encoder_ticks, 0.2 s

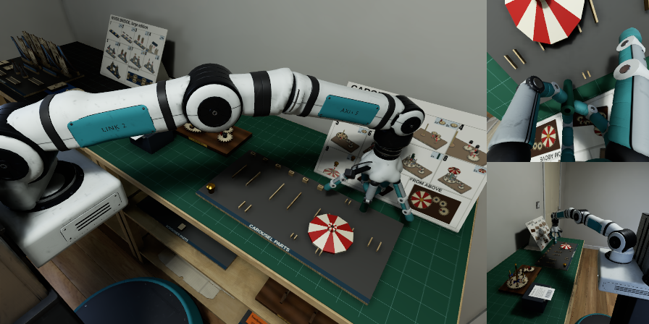R joints 44 73 32 0 73 -50, 608 -525 71, 2 -2 -100, 99 11 2, 14, tips 0 -15 132, 106 -34 135, 9 12 132, -9 12 132, -103 -34 137. Torso joints 684. Base. Camera -31 -570 644, 61 45 -65, 60 -80 1
2547,2882,2415,2051,2876,1476,14,0,-15,132,106,-34,135,9,12,132,-9,12,132,-103,-34,137,684,0,0,2048

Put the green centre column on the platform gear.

2547,2874,2414,2051,2884,1476,0,0,-8,127,100,-32,140,5,7,128,-5,7,128,-101,-33,140,684,0,0,2048
